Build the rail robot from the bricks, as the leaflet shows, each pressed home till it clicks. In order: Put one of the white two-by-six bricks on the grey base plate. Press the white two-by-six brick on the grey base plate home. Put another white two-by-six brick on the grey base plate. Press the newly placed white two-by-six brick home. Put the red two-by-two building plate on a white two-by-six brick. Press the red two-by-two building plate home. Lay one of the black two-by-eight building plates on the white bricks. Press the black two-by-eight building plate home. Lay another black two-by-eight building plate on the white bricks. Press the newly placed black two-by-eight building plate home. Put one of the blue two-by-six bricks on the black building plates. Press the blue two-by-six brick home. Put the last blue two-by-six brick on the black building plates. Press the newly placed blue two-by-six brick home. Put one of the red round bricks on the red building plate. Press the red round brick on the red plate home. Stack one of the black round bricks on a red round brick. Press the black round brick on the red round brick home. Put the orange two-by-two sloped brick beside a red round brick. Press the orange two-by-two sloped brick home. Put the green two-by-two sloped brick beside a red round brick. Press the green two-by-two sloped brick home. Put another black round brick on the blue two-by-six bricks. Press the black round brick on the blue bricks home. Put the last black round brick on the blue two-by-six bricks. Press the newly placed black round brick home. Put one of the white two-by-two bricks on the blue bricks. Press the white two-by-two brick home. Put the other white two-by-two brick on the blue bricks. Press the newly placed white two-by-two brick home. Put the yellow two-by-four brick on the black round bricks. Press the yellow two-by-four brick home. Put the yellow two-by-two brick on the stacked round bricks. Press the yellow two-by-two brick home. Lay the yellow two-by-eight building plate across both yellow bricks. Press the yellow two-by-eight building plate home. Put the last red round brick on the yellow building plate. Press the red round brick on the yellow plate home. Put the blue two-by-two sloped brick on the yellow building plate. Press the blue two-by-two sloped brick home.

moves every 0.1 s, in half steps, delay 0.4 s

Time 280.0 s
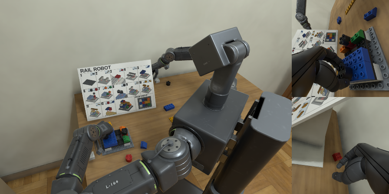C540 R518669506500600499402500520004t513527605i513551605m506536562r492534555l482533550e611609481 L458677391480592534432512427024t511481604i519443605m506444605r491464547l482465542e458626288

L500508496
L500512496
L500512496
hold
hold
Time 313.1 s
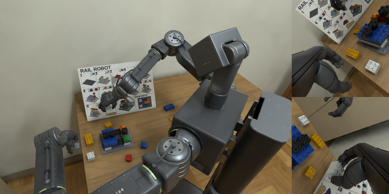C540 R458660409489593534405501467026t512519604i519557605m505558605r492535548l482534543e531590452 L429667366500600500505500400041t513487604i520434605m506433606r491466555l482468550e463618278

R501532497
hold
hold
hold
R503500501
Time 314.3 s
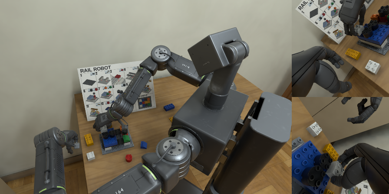C540 R454675399489594533405499469026t512519604i519557605m505558605r492535548l482534543e523600446 L429667366500600500505500400041t513487604i520434605m506433606r491466555l482468550e463618278

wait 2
R505504497498500501500
R508508494496498500500
R508510494
R507506496
R504504500
hold
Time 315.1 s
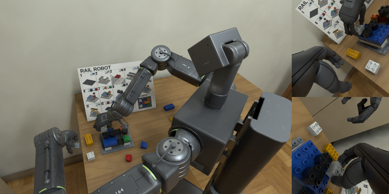C540 R455676399488594533405499469026t512519604i519557605m505558605r492535548l482534543e523600446 L429667366500600500505500400041t513487604i520434605m506433606r491466555l482468550e463618278

R503502501
R500502500
R502502499
hold
R504500498
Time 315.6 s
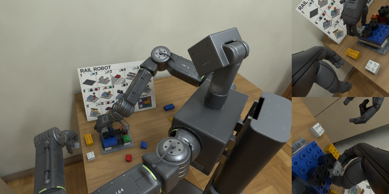C540 R455677398488594531405499469026t512519604i519557605m505558605r492535548l482534543e523601447 L429667366500600500505500400041t513487604i520434605m506433606r491466555l482468550e463618278

R505502497
hold
R506502499
hold
R505502502
R504504503
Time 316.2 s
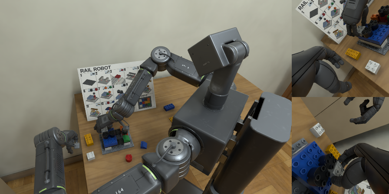C540 R455677398488594532405499469026t512519604i519557605m505558605r492535548l482534543e523601446 L429667366500600500505500400041t513487604i520434605m506433606r491466555l482468550e463618278

R503506501
R501510502
R501512502
R502512504
hold
hold
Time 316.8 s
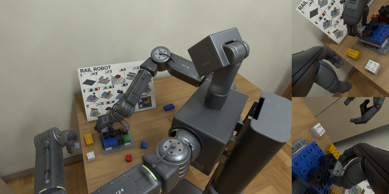C540 R456677398488594532405499469026t511519604i519557605m505558605r492535548l482534543e523602446 L429667366500600500505500400041t513487604i520434605m506433606r491466555l482468550e463618278

R502504504t504520494i500488496m500492497r500501499
R502500504t501507499i500496499m500497499r500501500
Rt500499500i500501500m500501500r500499500
R504500503t499499500i499501500m500501500r500499500
Rt500499500i499502500m500502500
R504496500t500498500i500502500m500502500
R504486500t500495500i500506500m500506500r500500501l500500501
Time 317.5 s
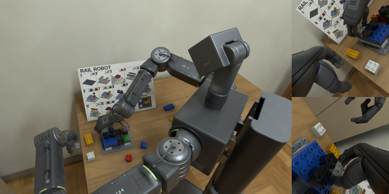C540 R455678398488594531405499469027t512518604i520558605m505558605r492535547l482534543e523602447 L429667366500600500505500400041t513487604i520434605m506433606r491466555l482468550e463618278

R504472498t500495500i501507500m500507500r500500503l500500502
R504464500t501497500m500505500l500499503e507472501
R500462500497500499500i501502500r500499505l501498503
R481474498487500496500l501498503
R463488494475500490500r500500504
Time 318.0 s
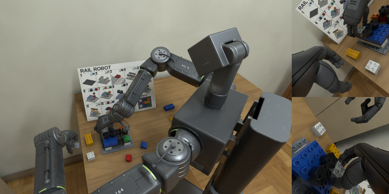C540 R456677398488594531405499469037t512514604i519563605m505563605r492534548l482534544e523601447 L429667366500600500505500400041t513487604i520434605m506433606r491466555l482468550e463618278

R463498494478500491500r500500502
R477502494l500500501
R492506497495500498500r500500501
R501510497
R502514499l500501501
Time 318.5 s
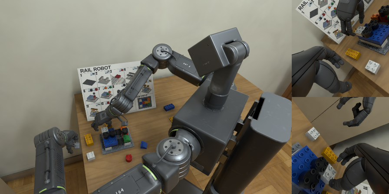C540 R452672397492597524405500469042t512512604i520566605m505567605r492534554l482532548e524600447 L429667366500600500505500400041t513487604i520434605m506433606r491466555l482468550e463618278

R502518499
R502522499
R503524501
R503522501
Rt503500501
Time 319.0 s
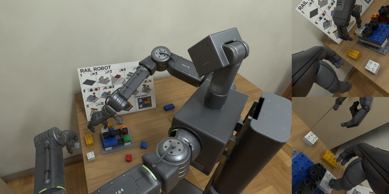C540 R450674396494598520405500469042t512512604i520566605m505567605r492534555l482533549e523602446 L429667366500600500505500400041t513487604i520434605m506433606r491466555l482468550e463618278

R500512504e503522510
R501502506t506500502e505522513
R499488507t506500501
R501474506t506500501
R502462504t505500500
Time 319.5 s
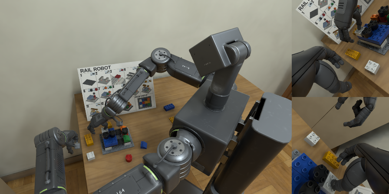C540 R450675395494598520405501469041t509513604i520566605m505567605r492534555l482533550e522603446 L429667366500600500505500400041t513487604i520434605m506433606r491466555l482468550e463618278

R504456500t500500499
R504468500t498500500
Rt497500500
hold
hold
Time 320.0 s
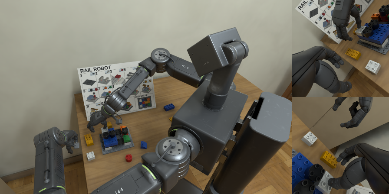C540 R450671396494598520405500469041t516513605i520566605m505567605r492534555l482533550e524602448 L428667366500600500505500400041t513487604i520434605m506433606r491466555l482468550e463618278

hold
hold
R523492524497502499500
R544486552493504499500
R569478584487504497500e571482583
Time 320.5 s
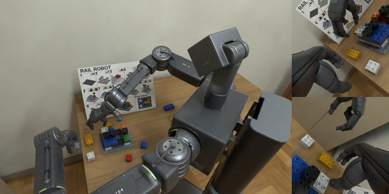C540 R450668396494598520405500469041t513513605i520566605m505567605r492534555l482533550e524601448 L429667366500600500505500400041t513487604i520434605m506433606r491466555l482468550e463618278

R584472605485506496500e597478599
R591468622484506495500e612478598
R590466629484508495500e626486595
R590464629483508493500e634490585
R591464622483508493500e636494570
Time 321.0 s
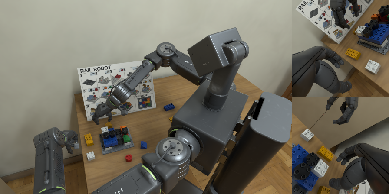C540 R458665408495599514404499471041t513513605i520566605m505567605r492534555l482533550e534599460 L429667366500600500505500400041t513487604i520434605m506433606r491466555l482468550e463618278

R582468604486506494500e621498553
R566474579488504495500e597502536
R541484546e556502519
R521492523
hold
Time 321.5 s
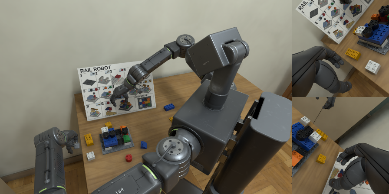C540 R476658433498600503403499476041t513513605i520566605m505567605r492534555l482533550e561597477 L429667366500600500505500400041t513487604i520434605m506433606r491466555l482468550e463618278

hold
hold
hold
B498502497
B494509487
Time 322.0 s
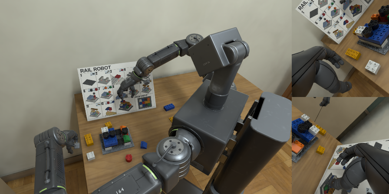C540 R481656439500600500403500477041t513513605i520566605m505567605r492534555l482533550e569597480 L429667366500600500505500400041t513487604i520434605m506433606r491466555l482468550e463618278

B487519473
B481529459
B475538447
B471546437
B468552430
B466555425
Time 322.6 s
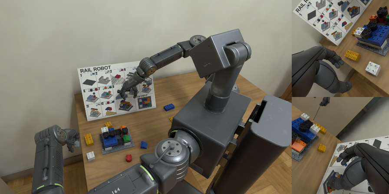C540 R487656438500600500401500484041t513513605i520566605m505567605r492534555l482533550e577597471 L430667368500600499498499400041t513487604i520434605m506433606r491466555l482468550e458618277

B465556422
B466555423
B468552428
B471547435
B475540444
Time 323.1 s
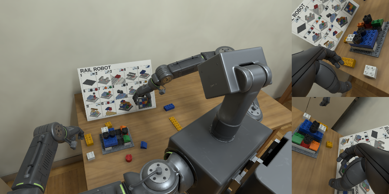C540 R506656424500600500400500509041t513513605i520566605m505567605r492534555l482533550e602597435 L433667372500600500473500404041t513487604i520434605m506433606r491466555l482468550e437618277

B479532456
B485522469
B492511484
hold
hold
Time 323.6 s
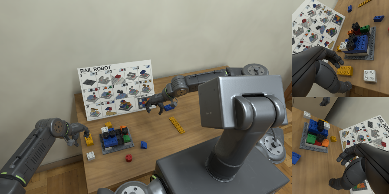C540 R519656410500600500405500531041t513513605i520566605m505567605r492534555l482533550e615597399 L436667375500600500452500412041t513487604i520434605m506433606r491466555l482468550e420618282

hold
hold
L502498495500498500500t500501500
L504502496500488500500
L507510496500476500500i500499500m500499500
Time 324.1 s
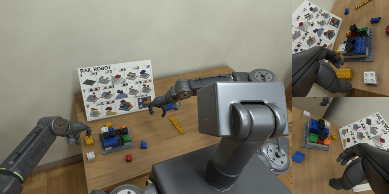C540 R521656409500600500406500534041t513513605i520566605m505567605r492534555l482533550e616597395 L437667376500600499450500413041t513487604i520434605m506433606r491466555l482468550e418618283

L509518491501460502500t500501500
L512524487501446502500t500501500
L512526485500438500500i500499500
L513526487500434500500t500502500i500499500m500499500
L514528488500432500500i500499500
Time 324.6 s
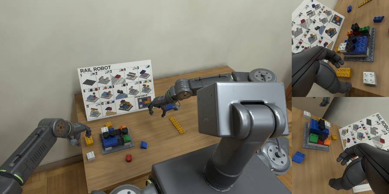C540 R521656408500600500406500534041t513513605i520566605m505567605r492534555l482533550e616597395 L437668375500600499460499408042t512488604i520433605m506433606r491466555l482468550e418618281

L516528487501430502500i500498500m500498500
L516528487503432501500i500499500
L514524488503434501500t500501500i500499500
L513520491503446501500
L513514494503458501500
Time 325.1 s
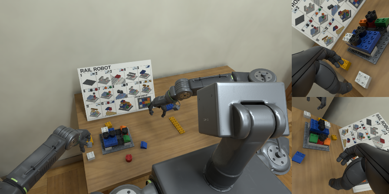C540 R521656408500600500406500534041t513513605i520566605m505567605r492534555l482533550e616597395 L440675372500600499506499400045t512490604i520432605m506432606r491466555l482468550e418619279

L509508496501474502500
L505504497500488500500
hold
hold
hold
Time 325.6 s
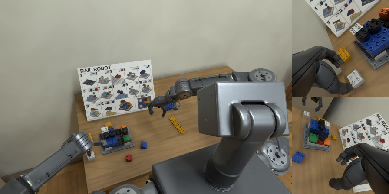C540 R521656408500600500406500534041t513513605i520566605m505567605r492534555l482533550e616597395 L442679371499600500542501409047t512491604i520431605m506431605r491466555l482468550e418622282

hold
hold
L502498499
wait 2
L504512498
L504526498
L504540498
L502544499
L502542499
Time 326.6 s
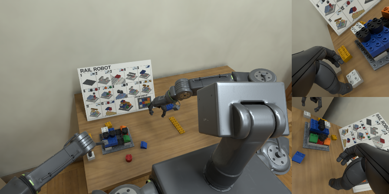C540 R521656408500600500406500534041t513513605i520566605m505567605r492534555l482533550e616597395 L442679371500600500543500410047t512491604i520431605m506431605r491466555l482468550e418622283

L501538497t500497500i500503500m500503500
L501528497t500495500i500505500m500505500
Lt500495500i500505500m500505500e501498511
L502506499t500495500i500505500m500506500
Lt500496500i500505500m500506500
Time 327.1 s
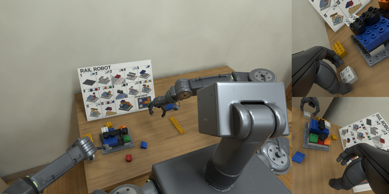C540 R521656408500600500406500534041t513513605i520566605m505567605r492534555l482533550e616597395 L443688371500600500543500410046t512490604i520431605m506431606r491466555l482468550e418625284

Lt500496500i500505500m500506500
L502496499t500496500i500505500m500506500
L502488499t500496500i500505500m500506500
L502476499t500501500i500505500m500500499
L504460498t501490498i499504499m499505498r500500499l500500499
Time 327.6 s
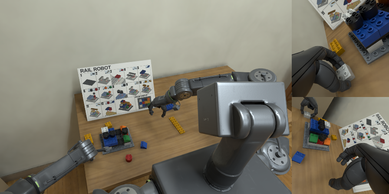C540 R521656408500600500406500534041t513513605i520566605m505567605r492534555l482533550e616597395 L443690371500600500543500410031t512484605i520440605m506440606r491466555l482468550e418624285

L504448498t502479494i499507497m499509496r500500497l500500498
L504448498t503470490i498511496m499513495
L504458498t502473491l501500498
L504474498i499513497m500514495r500500498l501499498
L502486499r500500498
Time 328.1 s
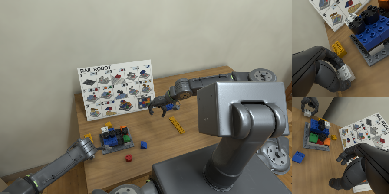C540 R521656408500600500406500534041t513513605i520566605m505567605r492534555l482533550e616597395 L443685371500600500543500410027t513483604i520443605m505443605r491466554l482468549e418623284

L502494499r500500498l500500498
hold
Lt502474491i498513496r500500498l500500498
hold
B499500503
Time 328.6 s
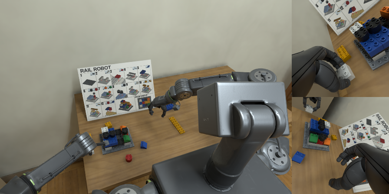C540 R521656408500600500406500534041t513513605i520566605m505567605r492534555l482533550e616597395 L443680371500600500543500410026t513481604i520443605m506443605r492466551l483467546e418622283

Lr500499498l500499499 B498499510
B497498515
B497498512
hold
hold
hold
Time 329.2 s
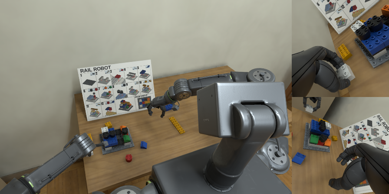C540 R518656407500600500405500531041t513513605i520566605m505567605r492534555l482533550e614597396 L442680368500600500545500411026t512481604i520443605m506443605r492465548l482466544e419621280

hold
hold
hold
L508494503500514500500
L513492509500530500500
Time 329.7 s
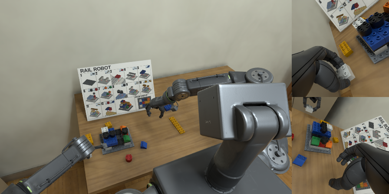C540 R518656406500600500405500531041t513513605i520566605m505567605r492534555l482533550e614597396 L441680366500600500546500411026t512481604i520443605m506443605r492465548l482466544e419622278

L522488516500550500500
L528484520500564500500
L531482522502574499500
L534482523502576499500
L535480525502578499500t504474491r500499499l500499499
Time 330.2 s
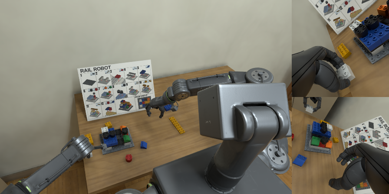C540 R518656406500600500405500531041t513513605i520566605m505567605r492534555l482533550e614597396 L443679368500600500534500406026t512481604i520443605m506443605r492465548l482466544e419621278

L535480525502578499500
L534480528500578500500
L532478529502578499500
L532480529500578500500
L533480526501578497500e505500567
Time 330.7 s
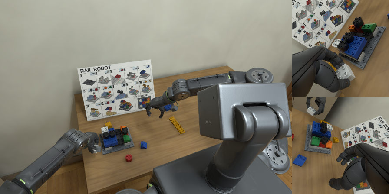C540 R518656406500600500405500531041t513513605i520566605m505567605r492534555l482533550e614597396 L450675373500600500480500402026t513481604i520443605m506443605r492465547l482465543e419620281

L534482523499578498500
L536480522502578499500
L534484523502574499500
L532490520500568500500t501474492
L523508515500550500500
